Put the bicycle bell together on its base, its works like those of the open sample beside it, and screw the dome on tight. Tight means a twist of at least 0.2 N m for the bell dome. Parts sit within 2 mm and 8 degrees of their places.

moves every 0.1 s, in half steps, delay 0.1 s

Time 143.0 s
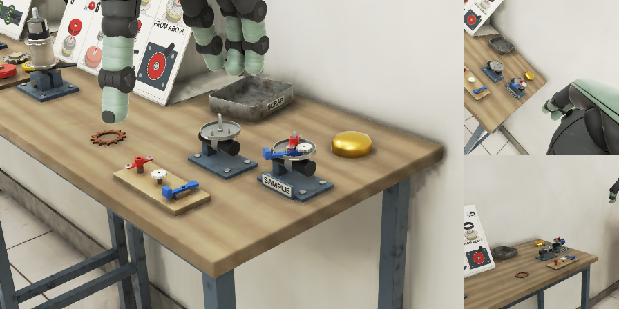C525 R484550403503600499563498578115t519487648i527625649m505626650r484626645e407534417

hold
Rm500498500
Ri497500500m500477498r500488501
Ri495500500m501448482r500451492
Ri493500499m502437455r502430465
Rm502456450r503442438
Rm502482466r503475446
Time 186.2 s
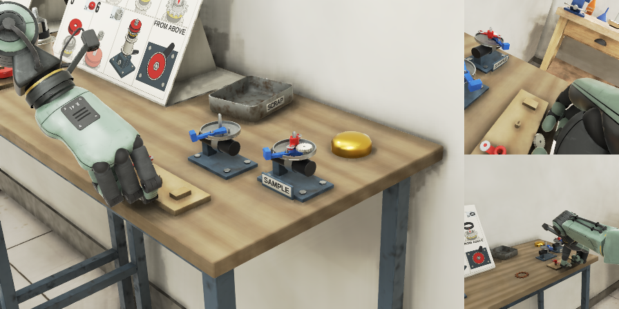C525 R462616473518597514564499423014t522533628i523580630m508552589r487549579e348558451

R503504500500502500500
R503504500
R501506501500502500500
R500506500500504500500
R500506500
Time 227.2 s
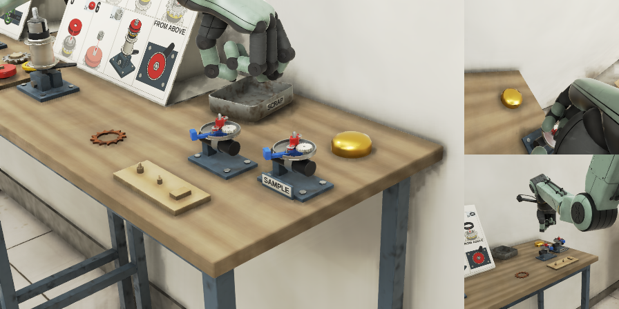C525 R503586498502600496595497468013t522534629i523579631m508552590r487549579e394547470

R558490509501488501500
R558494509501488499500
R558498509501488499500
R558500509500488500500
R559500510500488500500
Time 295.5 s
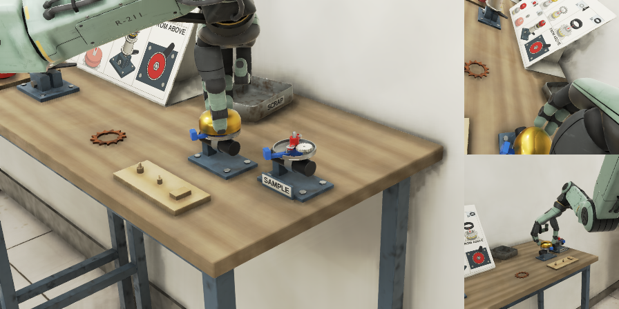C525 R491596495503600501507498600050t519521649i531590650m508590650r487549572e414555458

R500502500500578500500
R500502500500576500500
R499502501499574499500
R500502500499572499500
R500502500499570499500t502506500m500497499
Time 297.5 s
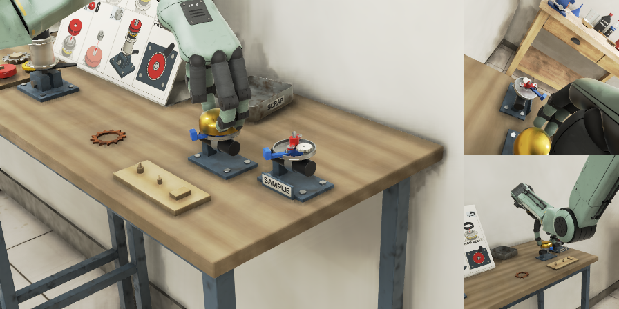C525 R493596496499600498535499406049t519522649i531590650m508590650r487550572e402558480

R499504501500532503500m500501500r500500503
R500504500500524503500t501501500
R500502500500514503500r500500502
Rm500499500
hold
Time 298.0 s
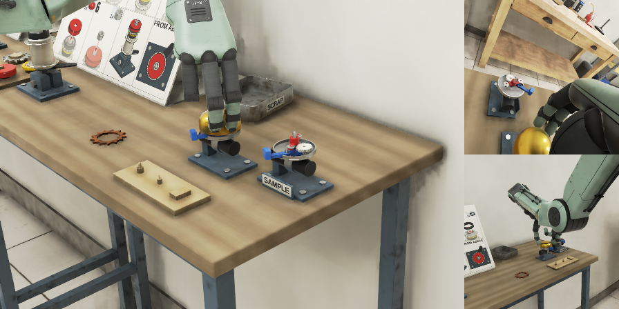C525 R493596496498600498512498401050t519521649i531590650m508591650r487549576e408552484

Rt501503499i499497499
Rr500500499
Rt500501500i500499500r500500499
Rt500500501i500500501m500501500r500500501
Rt500499500i500501500r500500501
Rt500499500i500501500m500502500
Rt500498500i500502500
Rt500497500i500503500m500503500
Rt500493500i500508500m500506500
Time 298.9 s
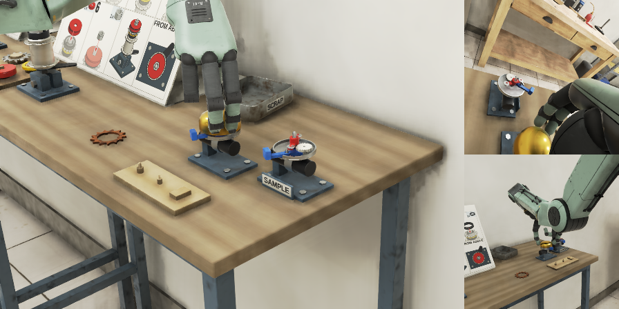C525 R493596496497600498512499401054t519519649i531592650m508592650r487549577e409552484

Rm500506500r500500502
Ri500504500r500499502
R501500501t500499500r500499502
R501498501500492500500i500499500
R500496500500482500500r500500501
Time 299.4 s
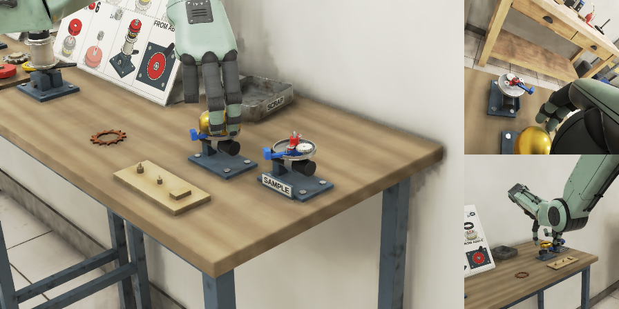C525 R493596496497600498513499401067t519513649i531599650m508599650r487548579e409552484

R499498499500470500500
R499500499500462500500
R500500500500452500500
R500500500500442500500
R499500499499432499500
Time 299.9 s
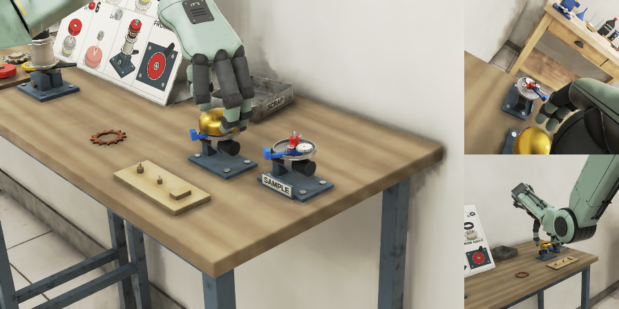C525 R493596497497600497549499413066t519513649i531599650m508599650r487548580e402558480

R499500499501424499500
R499500499501422499500
R500500500501424499500
R500502500501426499500
R500502500501430499500
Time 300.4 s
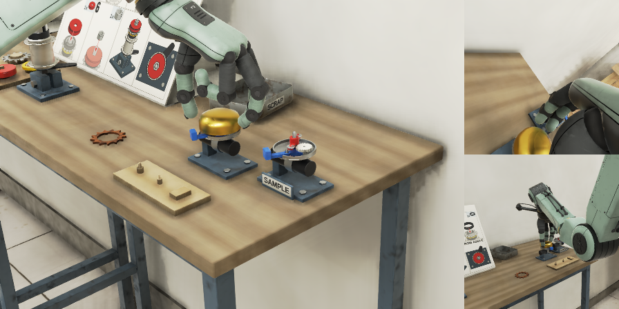C525 R492596497500600496594499467066t519513649i531599650m508599650r487548580e389567469

R500500500501432499500
R500500500503432500500
R500502500503434500500
R500502500503434500500
R500500500501434501500
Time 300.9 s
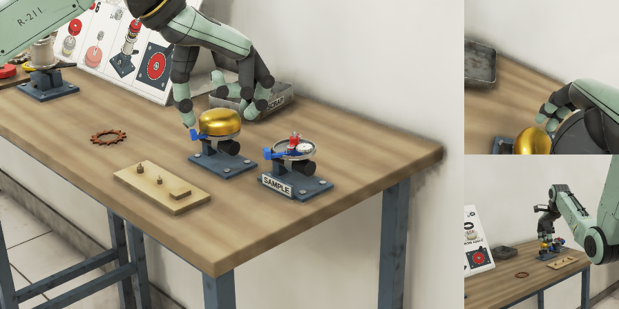C525 R491596496503600497595498532066t519513649i531599650m508599650r487548580e386569461

R500500500501434501500
R500500500501432501500
R500500500501428501500
R500500500501424501500
R501498499501422501500
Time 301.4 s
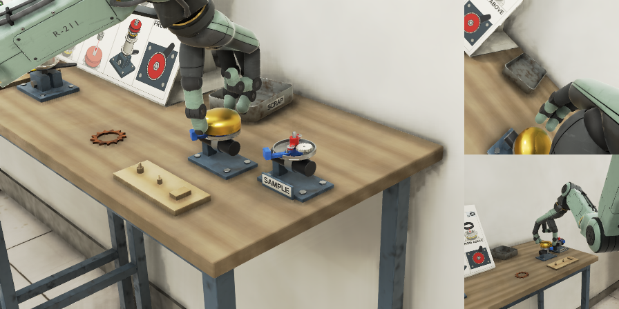C525 R491596495505600499554498584066t519513649i531599650m508599650r487548580e396565458

R501498499500422503500
R500500500501422504500
R500498500501426504500
R500498500500434503500t501501500i500499500m500499501
R499498501499444501500t501503500m500499500
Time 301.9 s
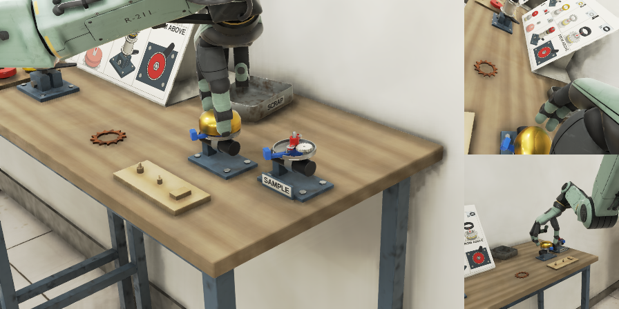C525 R491596494503600502483498599066t519513649i531599650m508599650r487548580e416553458

R499498501500452500500t500501500
R499498501500464500500
R500502500499474501500t500503500i499498500m500498500r500500499
R500502500499486501500t500500499i500499500m500499500r500500501
Rt500501500r500500501
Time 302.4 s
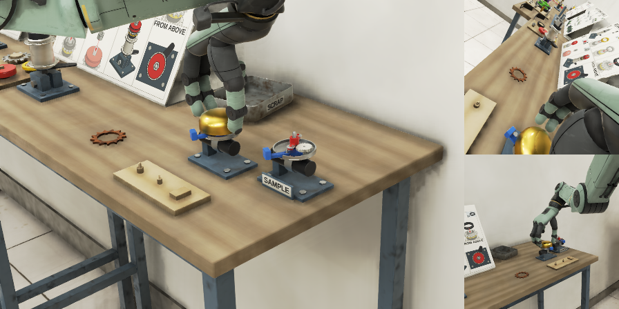C525 R492597494502600503449498586062t519516649i531597650m508597650r487548579e427542461

Ri500499500
Rt500503500i500497499m500497500
Rt500505500i500495500m500495500
Ri500495500m500495500
Rt500504500i500496500m500496500
Rt500502500i500499500m500500499r500500499
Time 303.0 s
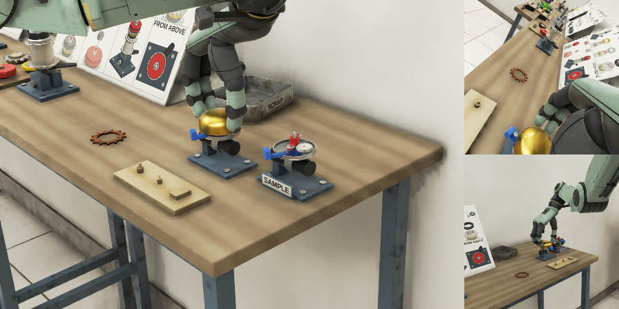C525 R492597494502600503448499586054t520519649i531592650m508592650r487548580e428542462

Rt500506499i499498499m500499499r500500497
R500500500500504500500r500500496
R500500500500514500500t500507499i500497499m500497500r500500496
R500500500500528500500i500497500r500500496
R499500501500544500500t501506500i500497500
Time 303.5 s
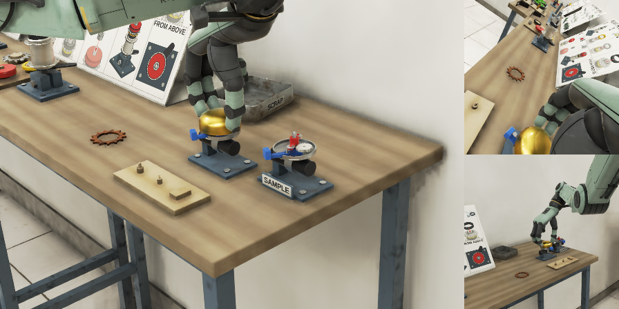C525 R492596494502600502455499589050t519521648i531590649m508590649r487548576e426543461

R499500501500556500500r500501498
R500502500501560499500i500497500m500498500r500501498
R500502500501560499500t502507499m500497500
R500502500500562500500
R500504500500562500500
